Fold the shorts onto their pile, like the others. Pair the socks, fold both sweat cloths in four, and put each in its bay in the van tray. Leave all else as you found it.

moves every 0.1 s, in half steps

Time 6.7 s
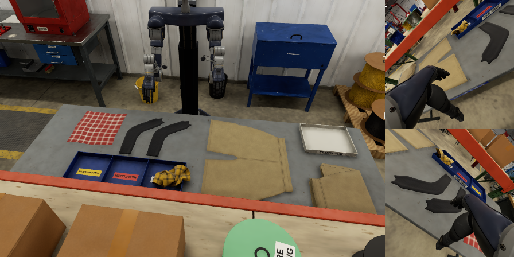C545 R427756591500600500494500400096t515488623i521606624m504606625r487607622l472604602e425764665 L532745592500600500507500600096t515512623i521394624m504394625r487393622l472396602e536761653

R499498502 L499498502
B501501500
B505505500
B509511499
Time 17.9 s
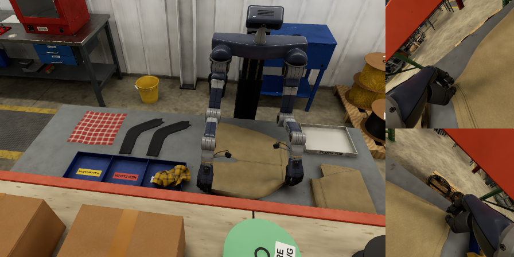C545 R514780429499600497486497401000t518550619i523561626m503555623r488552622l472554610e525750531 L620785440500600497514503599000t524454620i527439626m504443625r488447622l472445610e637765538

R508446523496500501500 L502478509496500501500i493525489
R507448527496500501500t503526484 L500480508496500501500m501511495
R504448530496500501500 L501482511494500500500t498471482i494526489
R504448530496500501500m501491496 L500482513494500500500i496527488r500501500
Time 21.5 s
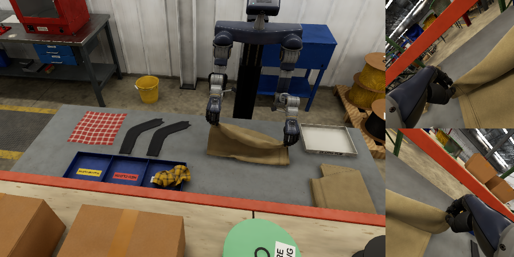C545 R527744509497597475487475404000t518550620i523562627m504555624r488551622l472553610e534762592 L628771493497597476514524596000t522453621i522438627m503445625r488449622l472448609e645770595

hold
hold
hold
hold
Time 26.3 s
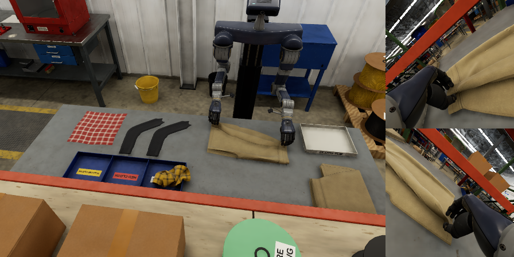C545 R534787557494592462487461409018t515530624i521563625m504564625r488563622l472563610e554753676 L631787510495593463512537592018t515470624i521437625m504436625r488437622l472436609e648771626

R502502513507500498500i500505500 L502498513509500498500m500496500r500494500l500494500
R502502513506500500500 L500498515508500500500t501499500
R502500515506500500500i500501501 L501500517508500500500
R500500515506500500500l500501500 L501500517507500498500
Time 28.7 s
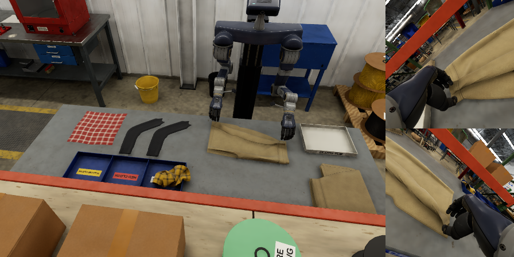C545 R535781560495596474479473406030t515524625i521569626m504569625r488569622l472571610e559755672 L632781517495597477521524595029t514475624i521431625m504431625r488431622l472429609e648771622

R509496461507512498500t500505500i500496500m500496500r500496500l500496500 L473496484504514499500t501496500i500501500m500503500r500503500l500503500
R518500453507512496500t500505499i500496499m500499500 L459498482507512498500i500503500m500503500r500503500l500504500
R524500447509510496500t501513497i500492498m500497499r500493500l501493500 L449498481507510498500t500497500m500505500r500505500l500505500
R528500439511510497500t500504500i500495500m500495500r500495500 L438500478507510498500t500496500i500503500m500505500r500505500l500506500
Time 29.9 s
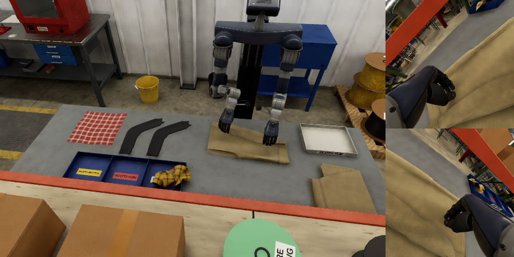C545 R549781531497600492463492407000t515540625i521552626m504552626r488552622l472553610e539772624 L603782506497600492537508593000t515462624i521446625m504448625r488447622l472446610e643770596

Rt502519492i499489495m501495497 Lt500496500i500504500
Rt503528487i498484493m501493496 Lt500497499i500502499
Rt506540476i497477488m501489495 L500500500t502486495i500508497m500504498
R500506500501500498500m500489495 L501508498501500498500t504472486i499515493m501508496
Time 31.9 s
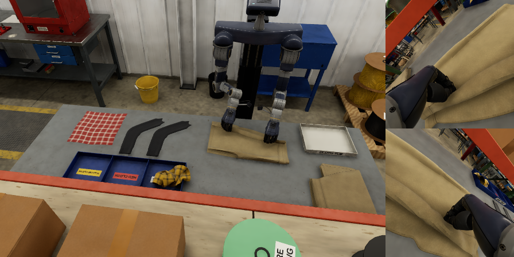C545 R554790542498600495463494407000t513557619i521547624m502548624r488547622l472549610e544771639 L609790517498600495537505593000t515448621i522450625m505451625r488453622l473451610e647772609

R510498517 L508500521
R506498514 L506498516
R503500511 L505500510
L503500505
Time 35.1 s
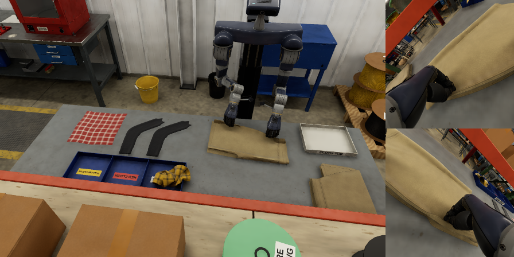C545 R559790553497600493467492406000t513557619i521547624m502548624r488547622l472549610e548767652 L614790528498600495537505593000t515448621i522450625m505452625r488453622l473451610e649771621

R508500523498498499500e508488531 L510498524
R508500523498498499500 L510500524
R508500521498498501500 L508500523
R510500517498498501500 L507500519
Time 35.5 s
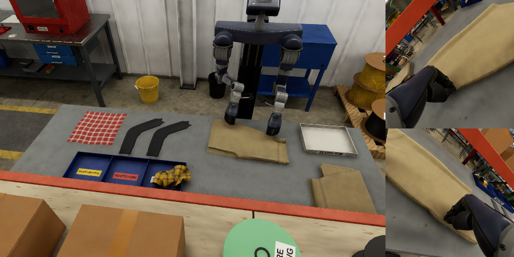C545 R561790558497600491469490405000t513557619i521547624m502548624r488547622l472549610e550765659 L616790533498600495537505593000t515448621i522450625m505452625r488453622l473451610e650771626

R510500517 L508498517
R504498514500498500500 L505498512
R504498509 L504500507
L503500505
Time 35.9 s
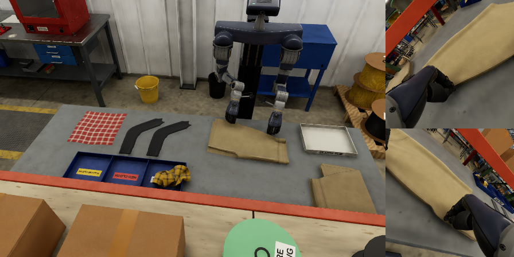C545 R562790560497600491470490405000t513557619i521547624m502548624r488547622l472549610e550763662 L617790535498600495537505593000t515448621i522450625m505452625r488453622l473451610e651770629

hold
R499500502
Lt504483491i497514493m500506496r500496500l500496500
hold
hold
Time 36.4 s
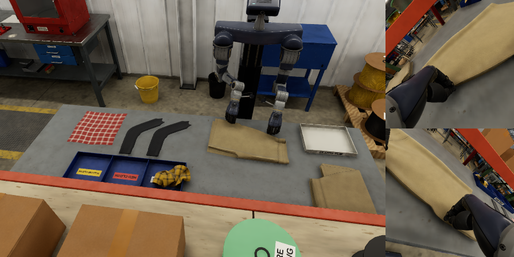C545 R562790560497600491470490405000t513557619i521547624m502548624r488547622l472549610e550763662 L617790535498600495537505593000t514448621i523450625m504451625r488450622l473448610e651770629

Lt505478487i496517492m501507496
Lt505475484i496519491m501509495
Lt506474483i496520490
Lt505477486i496518491m501508495
Lt505480488i497516492m501507496
Li497517492
Lt505477486i497518491m501508496
Lt505479488i497517492
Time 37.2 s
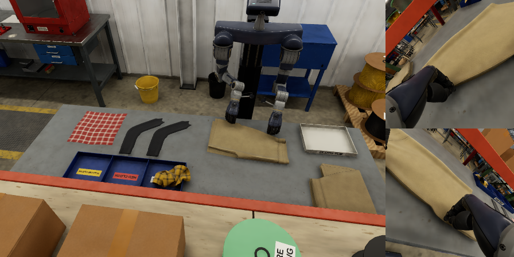C545 R562790560497600491470490405000t513557619i521547624m502548624r488547622l472549610e550763662 L617790535498600495537505593000t514447620i522451625m503451625r488449622l473447610e651770629

Lt505480488i497516492
Lt505479488i498517492
hold
Lt505478486i497517491
Lt505479488
Lt505479487
Lt506476485i497519491m501509495
Lt506475484i497519490
Lt505477486i497519491
Lt505480488i497516491m501508495
Li497516492
hold
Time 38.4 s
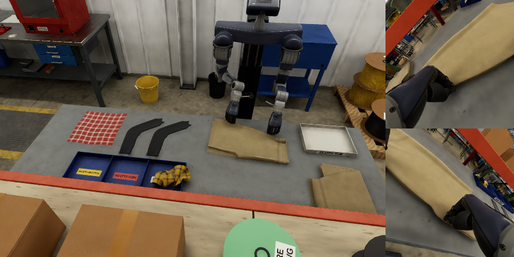C545 R562790560497600491470490405000t513557619i521547624m502548624r488547622l472549610e550763662 L617790535498600495537505593000t514446620i522451625m504450625r488449622l473447610e651770629

Lt506473482i497521489m501511494
hold
Lt506475483i497520489
Lt506476485i497520490m501510495
hold
Lt506477485i497519490
Lt504481488i497517491m500509495
hold
Lt505479487i497518491
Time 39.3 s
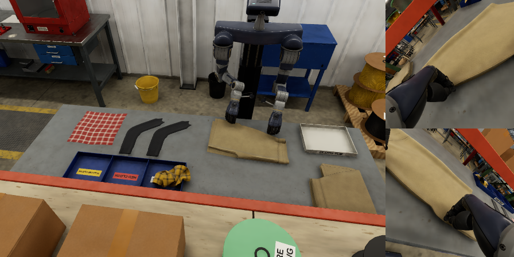C545 R562790560497600491470490405000t513557619i521547624m502548624r488547622l472549610e550763662 L617790535498600495537505593000t513445619i522452624m503450625r488449622l473447610e651770629

Lm502509495
hold
Lt506481488i498517492
Lt506479487i498518491
hold
Lt506480487i498518491
hold
R499492502498498499500 L499492502500498500500
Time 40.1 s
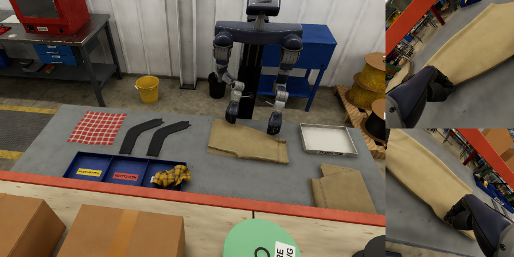C545 R562790560497600491470490405000t513557619i521547624m502548624r488547622l472549610e550763662 L617790535498600495537505593000t514445619i521451625m503450625r488449622l473447610e651770629

R500476500498496499500 L502478501500496500500t506479487
R499462498500492500500t507519488i498482491m503493496 L504466495500494500500t506478486i498519490m501510495
R496454491499486502500t507522485i497480489m503492495 L507464490501490498500
R489454482499482502500t506520487i498482491m502493496r500501500l500501500 L512470479500488500500t506481488i498517491m502509495
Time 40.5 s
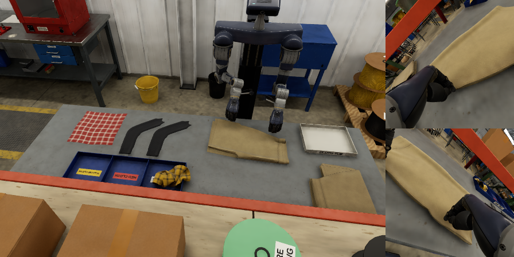C545 R562782559497599490476490403000t514557619i521547625m504549624r488547622l472549610e549765659 L618784534499600495532505594000t512445619i521452624m502451625r488449622l473447610e650771625

R475462472500478500500t503505496i499493496m500500498r499506500l499505500 L519482462500490500500t506484491i498514493m503507496
R463468462500474500500t502488504i500504500m500506500r500508500l500508500 L526492445500490500500t506483490i498515493m503508496
R457474456500472500500t502471506i501520502m500516501r500516500l499517500 L532494432500490500500t506479487i497517492m502509495
R455478456500472500500t501478507i500511502m500508502r500508500l500507500 L530496432500490500500t505478486m501510495
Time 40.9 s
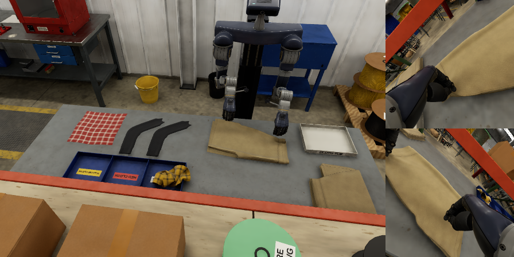C545 R554775551499599490495490401000t514556617i522548623m503552623r487556622l472558610e547769646 L624781522499600496525505597000t514445619i523452625m504450625r488449622l473447610e647772613

R462480458500470500500t501470507i500516502m500514502r500511500l501511500 L527498441500492500500t505481488i496516492m501509495
R475480464500470500500t501465508i501524503m500515502r500513500l502511500 L522500454498492499500t505486492i497513493m502507496
R487480471500472500500t501464508r500513500 L514502467498494499500t504490495i498511495m503505498
R497482476501474498500t502465508m500512502r500509500l500509499 L509504476498496499500t505485491i497513493m502507496
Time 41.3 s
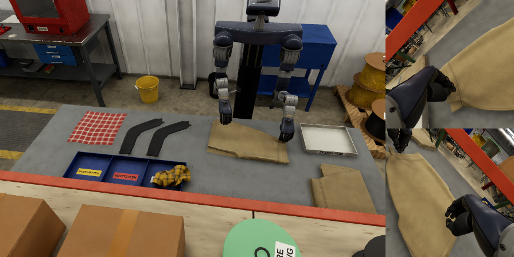C545 R548771542501600490518490402019t514532623i522566625m503566624r487571622l473572610e543772631 L629782511499600496519504598000t514445619i523453624m504451625r488449622l473447610e646771604

R500486477501474498500i499508500m501509501 L508508479498496499500t505479487i496516492m501509495
R500488477502472501500 L508514481500494500500i495515492
R498488479503472503500l500501500 L505516483t505479486i496516492
R497488482504474501500m500501500 L504518487500498500500t505483490i497514493m502508496
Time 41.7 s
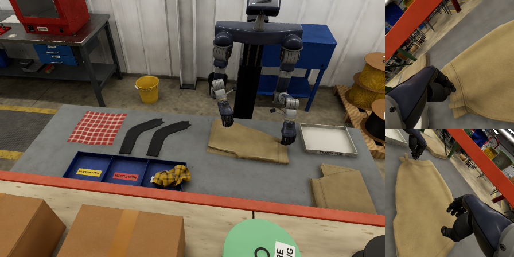C545 R548768537502600493538492408040t515519624i522574625m504574625r487575622l472577609e537771619 L630785506499600496516505599000t513444619i522453624m503451625r488449622l473447610e646771601

R498492487504478501500 L502520492t505484490m502507496
R500494492502482501500 L501518496498498499500t505485491i498514493
R501496496502488501500 L502512501t505484490i497514493
R501498498500492500500 L501506502t505482489i497515492m502508495
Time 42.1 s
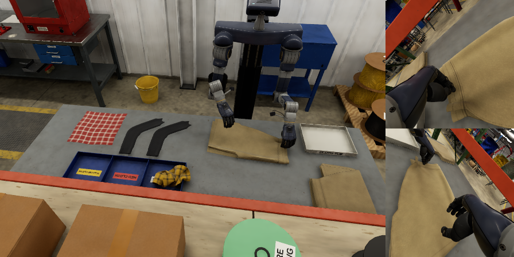C545 R548767534503600495551495414040t515519624i521574625m504574625r487575622l472577609e533770613 L631789505500600495515505599000t513444619i521453624m503451625r488449622l473447610e646771602

R500500500500496500500 L499502502t507476483i498520489m502513493r500504500l500504500
L499500502m502513494
Li497519490
hold
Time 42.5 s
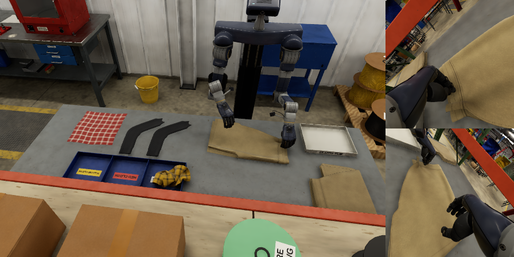C545 R548767534503600496552495415040t515519624i521574625m504574625r487575622l472577609e533770612 L631789505500600495515505599000t513443618i521454624m502452625r488453622l472451610e646771603

L501498504
L501500511
L503502518
L504500522
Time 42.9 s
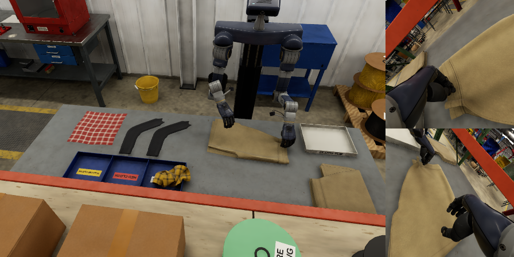C545 R548767534503600496552495415040t515519624i521574625m504574625r487575622l472577609e533770612 L631789507500600495515505599000t513443618i521454624m502453625r488453622l473451610e646772604

L505498524
L505500526
L505500526
L505498526
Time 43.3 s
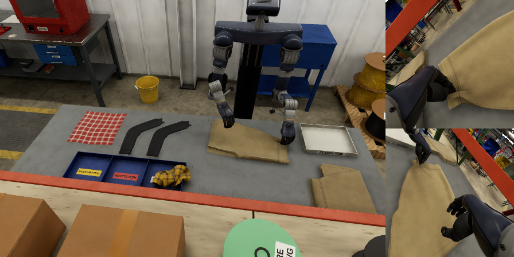C545 R548767534503600496552495415040t515519624i521574625m504574625r487575622l472577609e533770612 L632789512500600495515505599000t513443618i521454624m502453625r488453622l473451610e647772610

L505498526
L504500528
L504500528
L505500526
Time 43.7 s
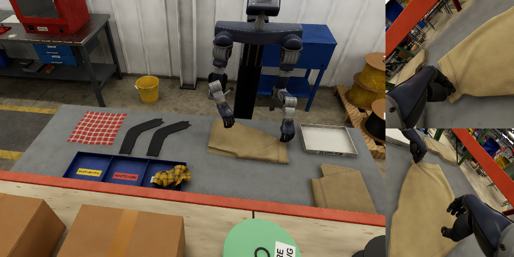C545 R548767534503600496552495415040t515519624i521574625m504574625r487575622l472577609e533770612 L633789518500600495515505599000t513443618i521454624m502453625r488453622l473451610e647772616

L503500526
L504498522
L503498518
L504500514
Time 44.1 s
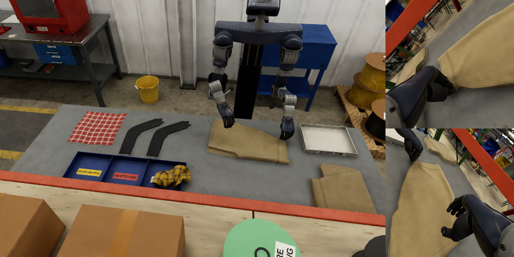C545 R548767534503600496552495415040t515519624i521574625m504574625r487575622l472577609e533770612 L634789522500600495515505599000t513443618i521454624m502453625r488453622l473451610e648772620

L504500509
hold
hold
R515496500500494500500 L499482504500502500500
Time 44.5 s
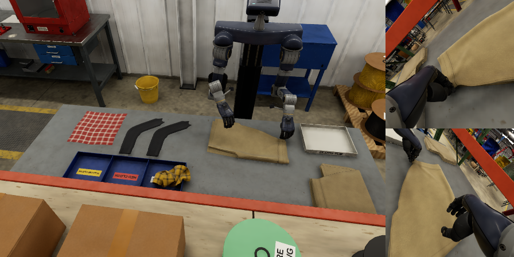C545 R548767534503600496552495415040t515519624i521574625m504574625r487575622l472577609e533770612 L634789523500600495515505599000t513443618i521454624m502453625r488453622l473451610e648771621

R528492496500486500500 L501464504499504502500
R542492491500480500500 L506450502498506501500
R551492490499478502500 L511442499496510501500t507477485
R553492488499478502500 L521442494496512501500t506487492i498512494m502507496r500497500l499497500
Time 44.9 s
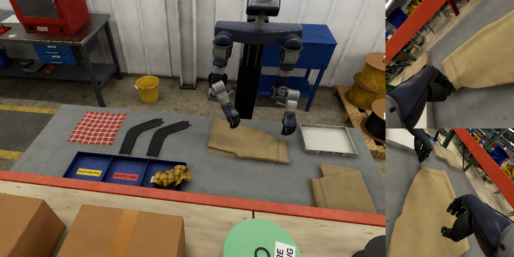C545 R556766532503600496564495423040t515519624i521574625m504574625r487575622l472577609e532768607 L635779523499600493520507598000t513443618i521454624m502453625r488453622l473451610e647772616

R551494490500480500500 L534448485496514501500t504503502i499501499m502501498r500496499l499495500
R549496489500482500500 L546450478496518501500t502524506i501486502m501487501r500484501l499485500
R547496489500484500500 L554452472495520503500t502517506i499492502m501492501r500495500l500495500
R546496491500484500500 L559456469495522503500t501525506i500487501m500487501r500489500l500493500
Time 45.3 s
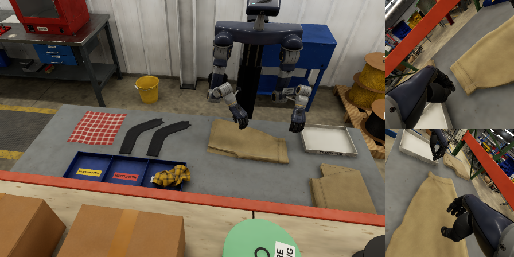C545 R567765529503600497574496433040t515519624i521574625m504574625r487575622l472577609e531766600 L644768518496599490532511594000t514444617i522451623m503449624r488442622l471441610e647771603

R546496493500484500500 L560458472496522501500t501521507i500491502m501493501r500498500l501498499
R545498494500484500500 L557460475498522501500t501530507i501484502m500488501r500490500l501489500
R543498496500484500500 L552462478499524502500t501524508i500489503m500492502r500499500l501497500
R541498495500482500500 L545466480500524500500t501532509i501482504m500489502r500492500l500491500
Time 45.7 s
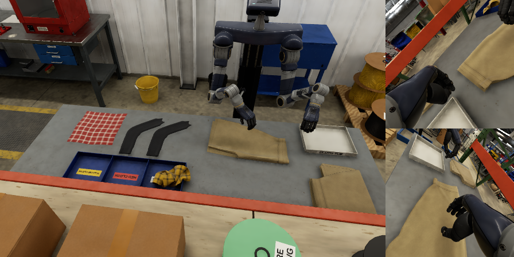C545 R578764527502600498582497443040t515519624i521574625m504574625r487575622l472577609e532764595 L657759512493599489549513586000t514444615i522451621m503446622r488436622l472434610e652767585

R541500495499482502500 L540468483500524500500t501525509i501486504m500490503r500500499l500500499
R540500497501482502500 L539470486500524500500t501534509i501479504m500484503r500492500l500492500
R538500497502482501500 L539472488498526499500t501526509i501486504m500491503r500502500l500502500
R532500497500484500500 L534476489498524499500t501534509i499479504m500488502r500494500l500494500
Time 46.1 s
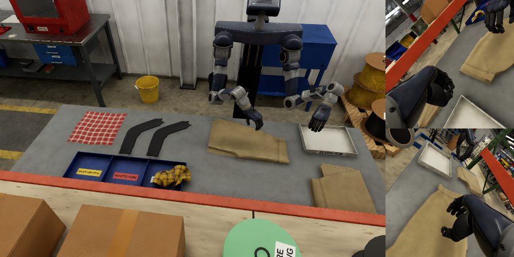C545 R587765526501600499589499455040t515519624i521574625m504574625r487575622l472577609e534761589 L666753508491599490565514575013t514464623i522437624m503435625r487431622l472429609e659760573

R527500500499486502500 L528480491500520500500t501509502i499495501m501498501r500501500l500501500e537472471
R521500500499490502500 L520486495500516500500t500511500i499490500m501490500r500491500l500492500e534480483
R513498500500492500500e496490484 L513492498501512498500t500516500i500484500m500483500r500487500l500485500e524486490
R506498502 L506494500m500484500r500487500
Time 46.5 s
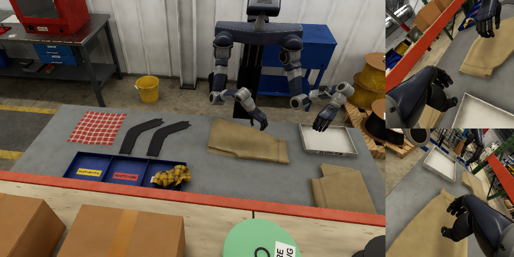C545 R592765525500600499593500463040t515519624i521574625m504574625r487575622l472577609e535758585 L671750506490599491574513566041t515481624i521425625m504425625r487424622l472422610e666755569

Lr500491500
hold
R497498503500500500500
hold
hold
